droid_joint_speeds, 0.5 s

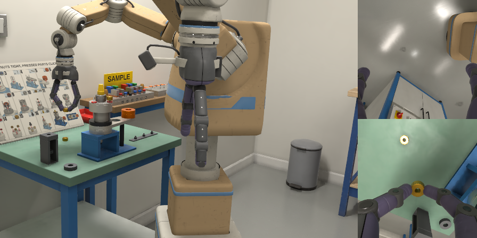R joints 116 20 -122 85 -69 25 -10, 449 -229 144, -1 0 -100, -96 29 1, 13, tips 0 -15 146, 0 15 146. L joints 134 22 70 99 84 39 -130, 146 616 285, 0 0 -100, 0 -100 0, 126, tips 0 75 146, 0 -74 147. Torso joints 519. Base. Camera 257 1225 473, -14 -96 -24, -99 13 5

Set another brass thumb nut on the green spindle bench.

[-0.46, -0.02, 0.03, -0.21, 0.14, -0.33, 0.60, 1.00, 0.000, 0.000, 0.000, 0.000, 0.000, 0.000, 0.00, 0.00, 0.00, 0.00, 0.00, 0.00, 0.00, 0.00, 0.000, 0.000, 0.000, 0.000, 0.000, 0.000, 0.000, 0.000, 0.000, 0.000]
